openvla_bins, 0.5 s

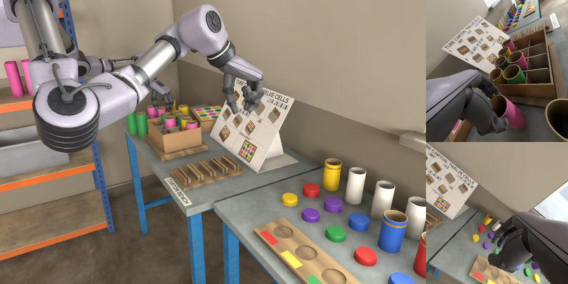R 71 -86 790, 4 91 41, 89 -22 40, 21, tips 15 29 124, 22 65 125, 5 65 125, -11 40 66, -27 37 60. L -248 -163 1569, 4 91 40, -92 -12 37, 44, tips 15 -16 124, 23 -75 126, 5 -75 126, -11 -40 59, -27 -37 54. Base. Camera 1374, -4 -92 -40

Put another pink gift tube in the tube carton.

128 128 128 128 128 128 55 128 128 128 128 128 128 128 128 128 128 128 128 128 128 128 128 57 88 128 128 128 78 128 128 128 128 128 128 128 128 128 128 127 126 128 127 127 128 128 128
